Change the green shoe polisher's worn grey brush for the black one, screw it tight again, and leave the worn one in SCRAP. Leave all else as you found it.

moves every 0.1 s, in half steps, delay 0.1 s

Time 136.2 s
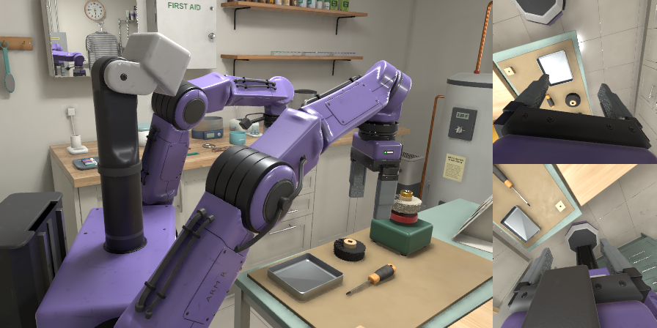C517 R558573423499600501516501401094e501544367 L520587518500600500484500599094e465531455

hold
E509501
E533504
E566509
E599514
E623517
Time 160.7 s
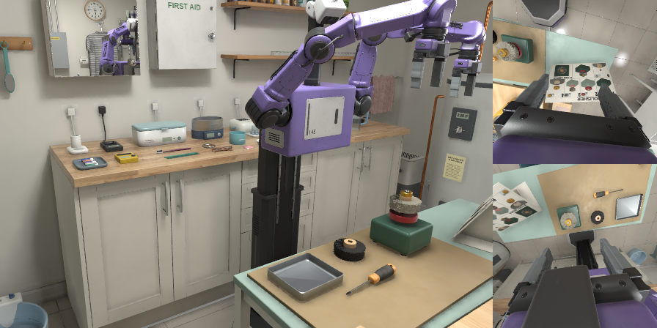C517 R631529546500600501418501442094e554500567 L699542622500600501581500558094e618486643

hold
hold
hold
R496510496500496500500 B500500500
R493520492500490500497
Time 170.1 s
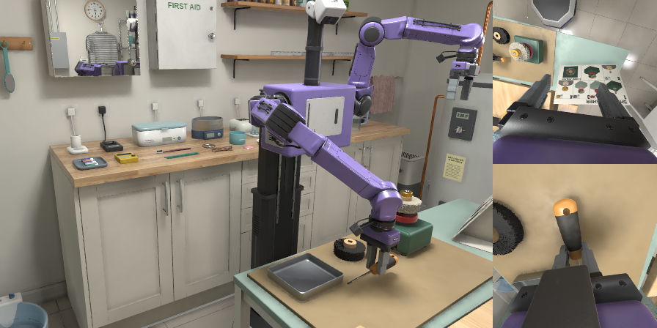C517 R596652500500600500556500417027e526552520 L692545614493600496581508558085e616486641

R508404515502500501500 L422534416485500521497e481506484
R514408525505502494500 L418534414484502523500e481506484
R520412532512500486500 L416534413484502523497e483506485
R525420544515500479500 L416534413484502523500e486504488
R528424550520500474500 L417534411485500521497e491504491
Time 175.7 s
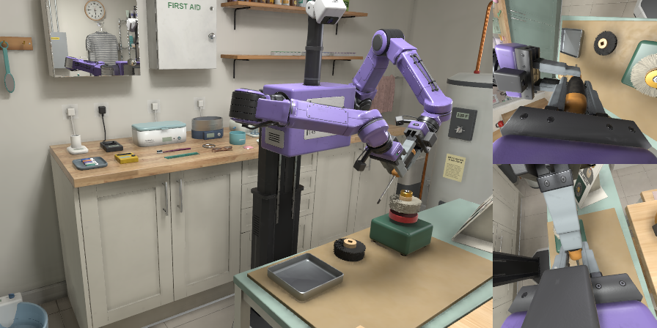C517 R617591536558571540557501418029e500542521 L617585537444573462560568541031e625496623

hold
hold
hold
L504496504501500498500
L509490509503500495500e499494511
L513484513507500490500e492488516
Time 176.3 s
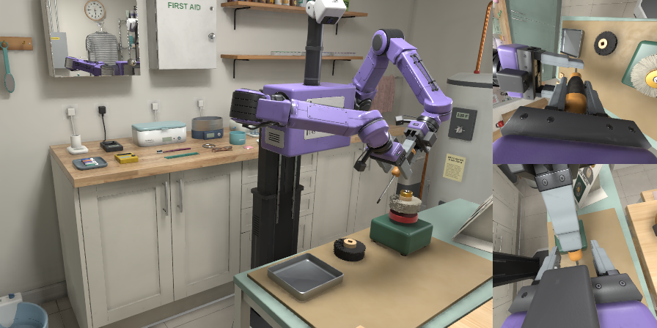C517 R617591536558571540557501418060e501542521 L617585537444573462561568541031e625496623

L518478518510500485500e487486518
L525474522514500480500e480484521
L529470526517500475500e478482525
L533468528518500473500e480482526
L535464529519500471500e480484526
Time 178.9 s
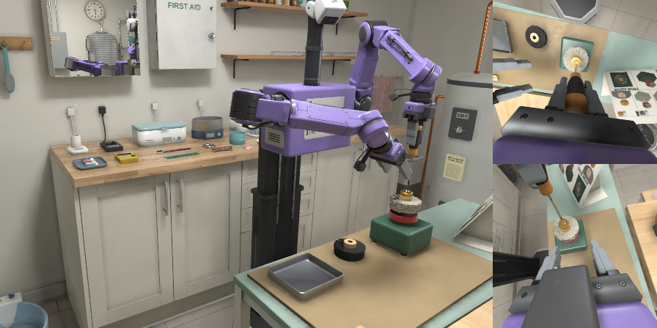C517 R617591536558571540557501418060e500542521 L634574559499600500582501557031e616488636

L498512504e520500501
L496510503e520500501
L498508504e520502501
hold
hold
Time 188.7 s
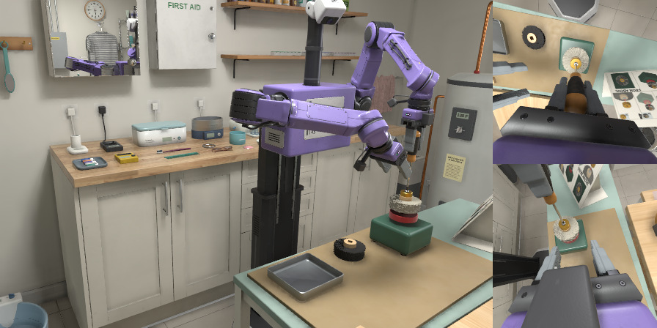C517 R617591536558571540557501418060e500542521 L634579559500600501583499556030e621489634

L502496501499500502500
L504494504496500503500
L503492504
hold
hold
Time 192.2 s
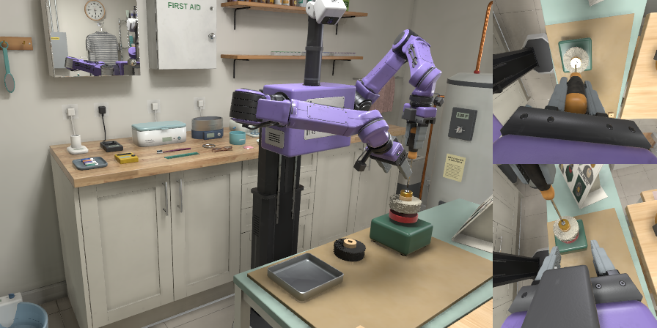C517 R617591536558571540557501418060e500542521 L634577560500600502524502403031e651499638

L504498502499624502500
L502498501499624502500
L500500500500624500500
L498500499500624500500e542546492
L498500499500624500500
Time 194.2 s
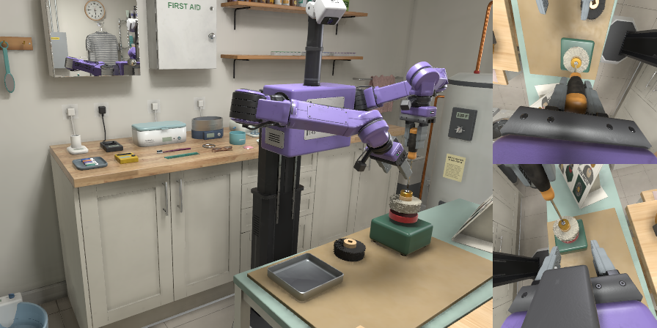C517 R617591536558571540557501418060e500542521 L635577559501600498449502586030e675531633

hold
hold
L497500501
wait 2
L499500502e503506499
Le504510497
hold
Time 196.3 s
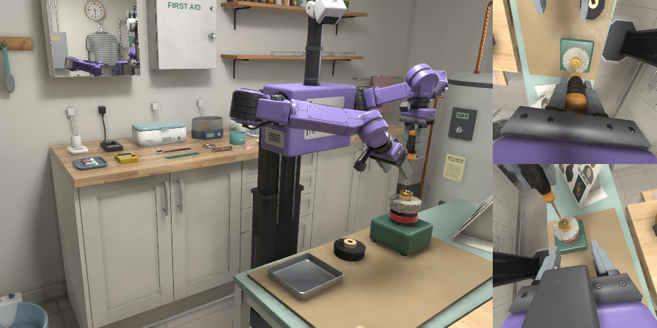C517 R617591536558571540557501418060e500542521 L635578560501600498450502586030e676533633

L502506501
L501506503
L500508500
L500508500
hold
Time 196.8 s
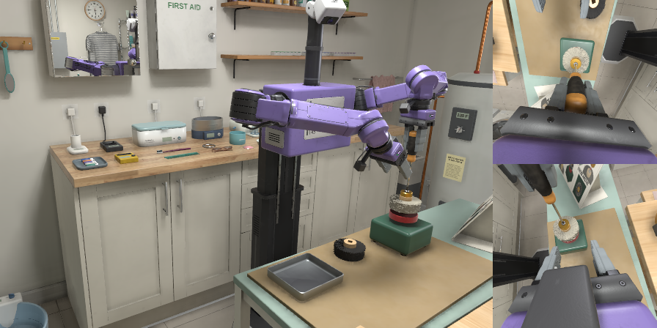C517 R617591536558571540557501418060e500542521 L635579560501600498450502586030e676533633

L500506500
hold
L501500498
hold
hold
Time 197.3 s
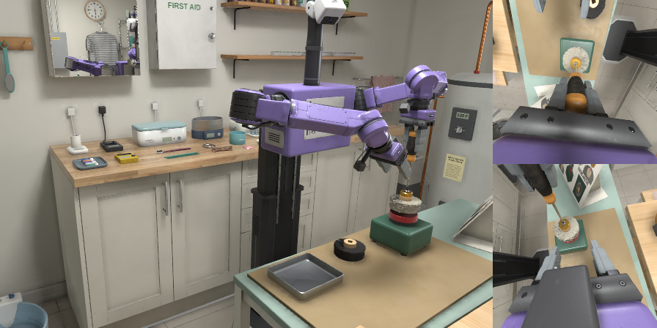C517 R617591536558571540557501418060e500542521 L635579560501600498450502586030e676533633

hold
hold
L499500502
hold
hold
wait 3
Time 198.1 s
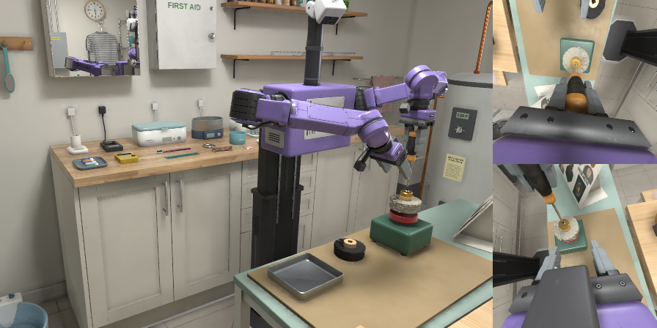C517 R617591536558571540557501418060e500542521 L635579560501600498450502586030e676533633

L500502500
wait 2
L501504498502496501500
L501504498502490501500
L500504500500484500500
L500504500500480500500
L500500500500500500500
hold
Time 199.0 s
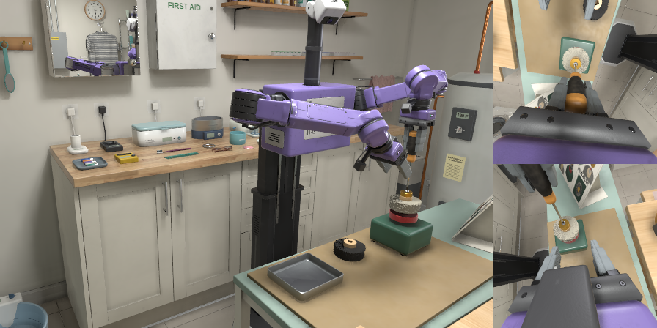C517 R617591536558571540557501418060e500542521 L635579560501600499444502583030e676532633

hold
hold
L500500500500502500500
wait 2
L500502500
L500504500
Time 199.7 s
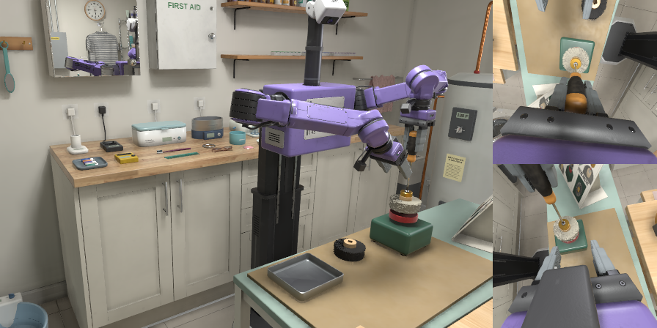C517 R617591536558571540557501418060e500542521 L635579559501600499447501585030e676532632

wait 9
L500506500
hold
L500508500
hold
L500508500500488500500
L500508500500474500500
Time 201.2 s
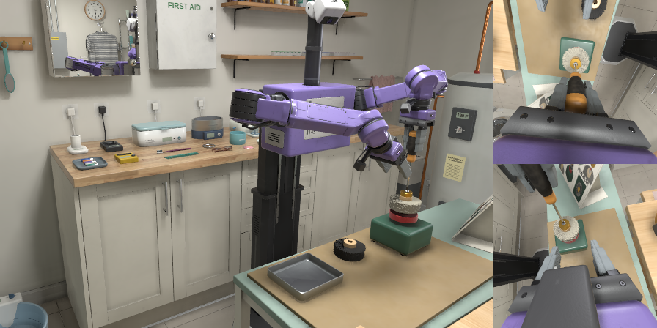C517 R617591536558571540557501418060e500542521 L635579560501600499447502585030e676532632

L500508500500460500500
L500508500500454500500
L500508500500452500500
L500508500500450500500
L504508497502450501500
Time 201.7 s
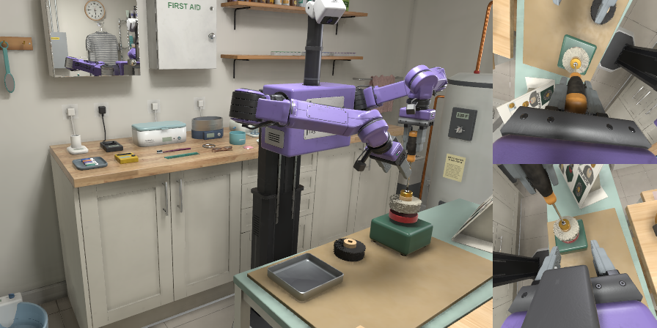C517 R617591536558571540557501418060e500542521 L635579560502600499429502570030e675529633

L504508497502450501500
L502508501500450500500
L502508501500450500500
L502508501500450500500
L502510501500450500500
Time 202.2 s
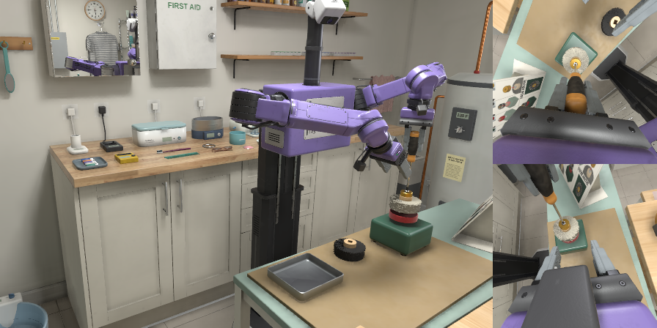C517 R617591536558571540557501418060e500542521 L635579560502600499410502543030e673525634

L502508501500450500500
L502508501500450500500
L503508499502450501500
L501510498503450499500
L501510498503450499500
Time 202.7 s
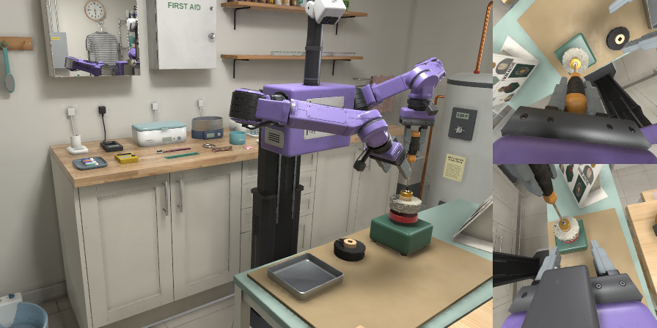C517 R617591536558571540557501418060e500542521 L635579560502600499401502511030e672521635

L500508500501452498500
L504508502500452500500
L504508502500450500500
L502508501500450500500
L501510498503450499500
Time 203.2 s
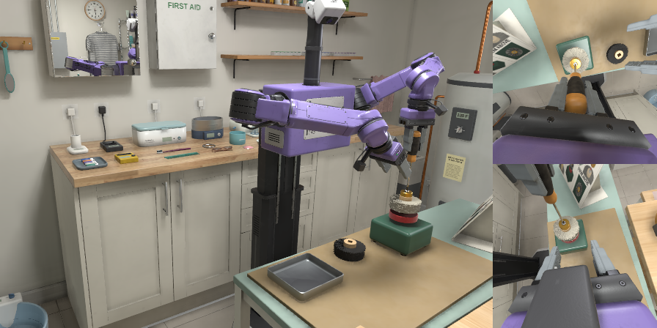C517 R617591536558571540557501418060e500542521 L635579560502600500402502478030e669517635

L501510498503450499500
L501508498503450499500
L500508500501450498500
L503508504500450500500
L502508501500452500500
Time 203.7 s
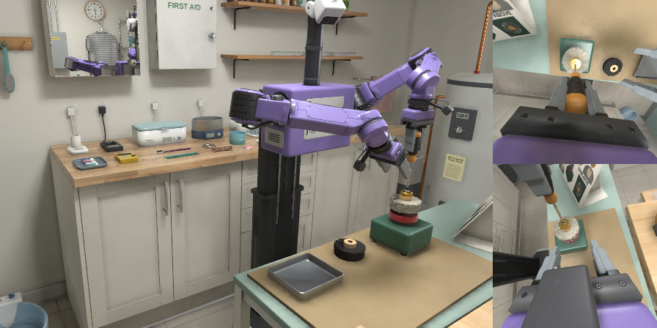C517 R617591536558571540557501418060e500542521 L635579560502600501415502447030e666513635

L501510503500452500500
L501510498503450499500
L501508498503450499500
L501508498503450499500
L502508501500450500500
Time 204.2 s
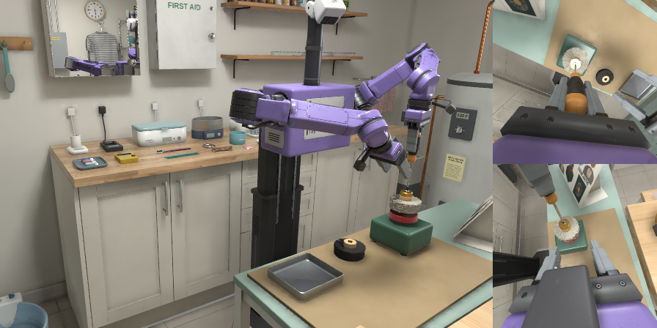C517 R617591536558571540557501418060e500542521 L635579560502600501434502425030e663509636

L502510501500450500500
L502508501500452500500
L502508501500450500500
L501510503500450500500
L501510503500450500500
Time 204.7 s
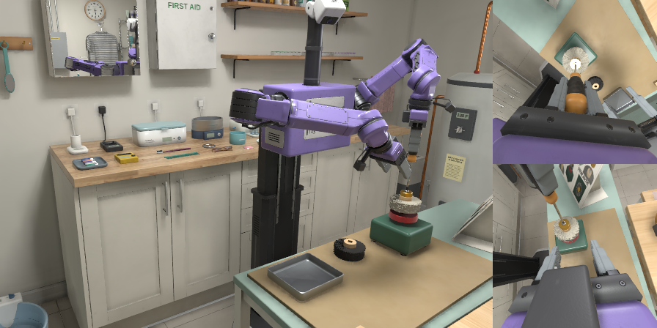C517 R617591536558571540557501418060e500542521 L635579560501600502463502407030e659505637

L500508500501452498500
L503508499502452501500
L503510499502450501500
L503510499502450501500
L500508500501450498500
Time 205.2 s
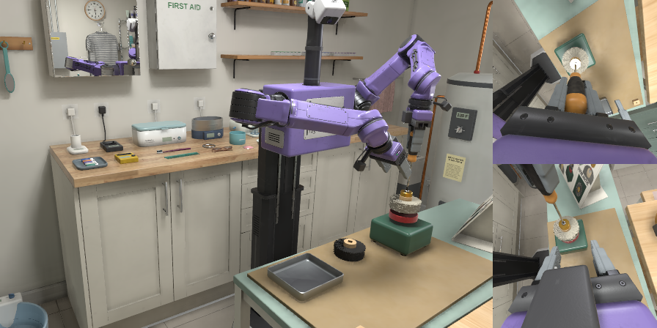C517 R617591536558571540557501418060e500542521 L635579560500600502498502400030e656502637

L500508500501450498500
L500508500501450498500
L503508499502450501500
L503510499502452501500
L502508501500452500500
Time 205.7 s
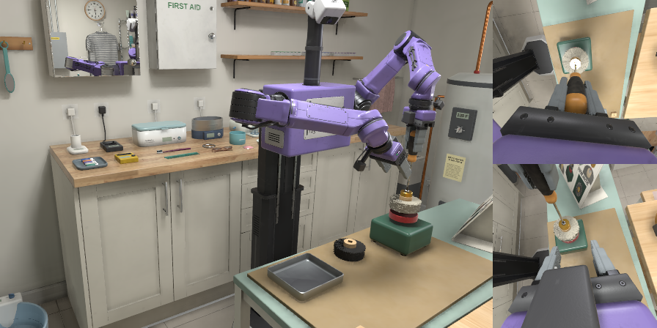C517 R617591536558571540557501418060e500542521 L634579560500600502531502405030e651499637

L502508501500452500500
L502502501
L502498501
L502498501500498500500
L502498501500506500500
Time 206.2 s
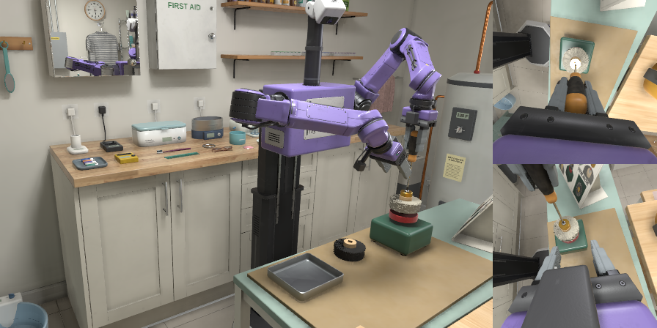C517 R617591536558571540557501418060e500542521 L635579560499600502555502417030e647496637

L498498499501508498500
L498498499501506498500
L498498499
hold
hold
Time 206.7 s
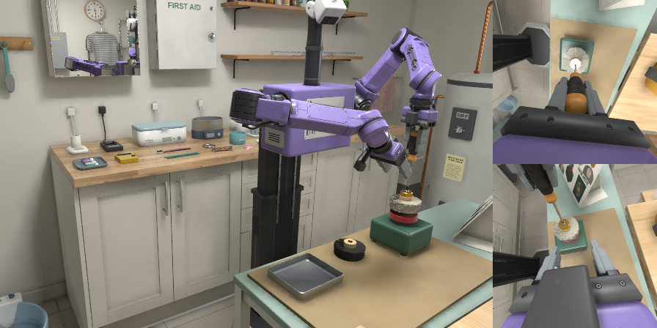C517 R617591536558571540557501418060e500542521 L634579560500600502552502415030e647496637

hold
hold
L500496500
hold
L503494504497500501500
L503494504
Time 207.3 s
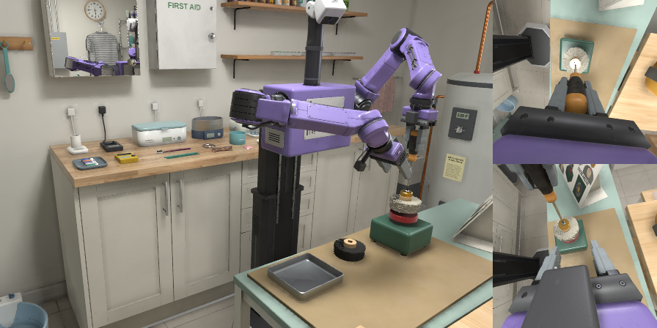C517 R617591536558571540557501418060e500542521 L635579560500600502552502415030e647496637

hold
hold
hold
L499500502500514500500
L499500502500546500500
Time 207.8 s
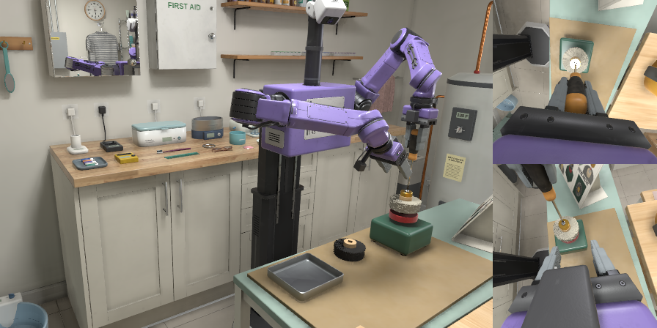C517 R617591536558571540557501418060e500542521 L635578560499600501552501415030e648496638

L499500502500578500500
L499498502500602500500
L500498500500612500500
L500500500500616500500
L500500500500616500500
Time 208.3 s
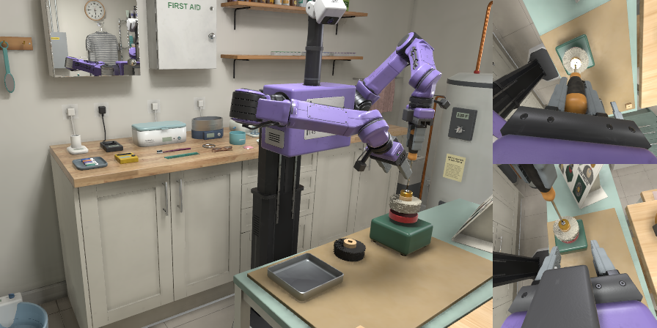C517 R617591536558571540557501418060e500542521 L635578561500600502497502400030e654500638

L500500500500616500500e549544496
L500500500500616500500
L500500500500616500500
L503500499499616502500
L502500501499616502500
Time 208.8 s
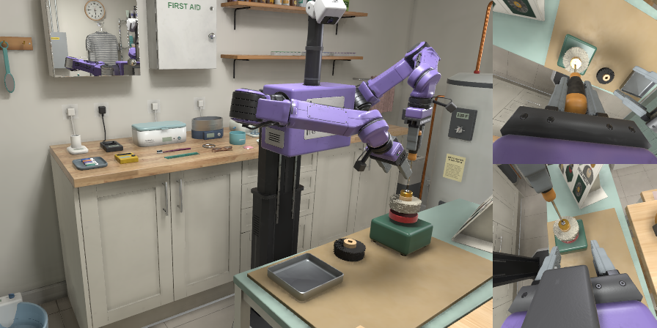C517 R617591536558571540557501418060e500542521 L635578561501600501427502432030e663508637

L502500501499616502500
L500500500500616500500e531548491
L500500500500618500500
L500500500500618500500
L500500500500618500500
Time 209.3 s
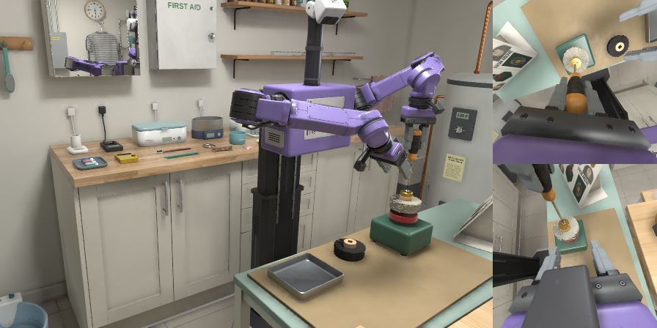C517 R617591536558571540557501418060e500542521 L636578560501600500400501505030e669517636

L500500500500616500500
L499500502500616500500e522546491
L497500501500616500500e522552488
L497500501500604500500e522562484
L500500500500570500500
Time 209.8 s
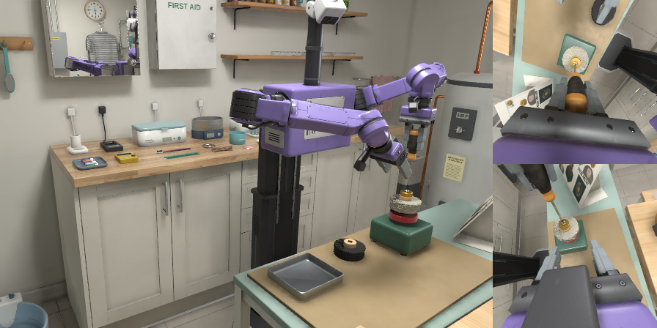C517 R617591536558571540557501418060e500542521 L635578560501600499434501575030e674526634

L500498500500538500500
hold
hold
L500500500
hold
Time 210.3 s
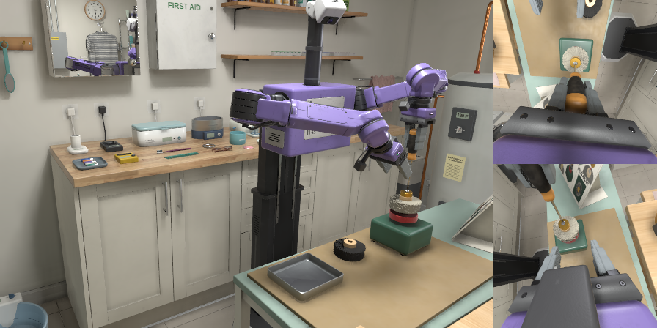C517 R617591536558571540557501418060e500542521 L635578560501600499454501589030e676532633

hold
hold
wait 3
Le502510496
hold
L498500499
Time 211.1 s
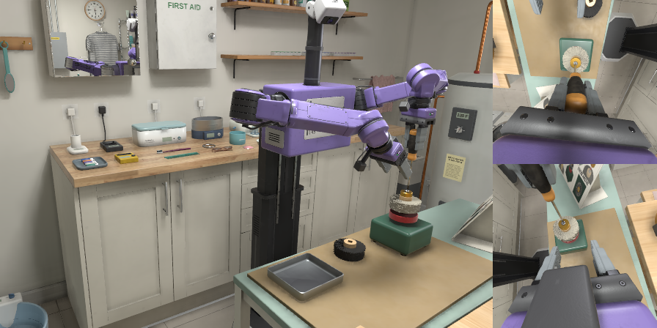C517 R617591536558571540557501418060e500542521 L635578560501600499454501589030e676532633

hold
hold
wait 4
L499502502
L499504502
L501506503
